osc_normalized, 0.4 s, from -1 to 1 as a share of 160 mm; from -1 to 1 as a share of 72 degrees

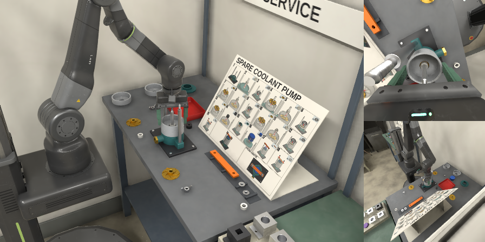R 463 3 97, 0 0 -100, -94 35 0, 89. Base. Camera -43 -1059 873, 38 74 -55, 89 -46 0

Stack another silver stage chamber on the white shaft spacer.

[0.000, 0.000, 0.000, 0.000, 0.000, 0.000, -0.89, 0.000, 0.000, 0.000]
